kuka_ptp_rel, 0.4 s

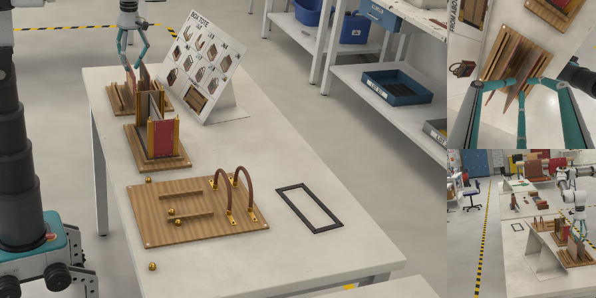R joints 93 15 -107 94 -89 74 86, 438 67 126, 0 0 -100, -99 13 0, 28, tips 0 -21 199, 17 10 199, -18 11 200. Torso joints 477. Base. Camera -89 -1647 909, 41 75 -53, 90 -43 8

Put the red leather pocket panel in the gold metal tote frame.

PTP_REL {A1 -0.67, A2 -0.17, A3 -0.35, A4 -0.44, A5 -0.58, A6 -0.48, A7 -0.09}
GRIP(27.9)
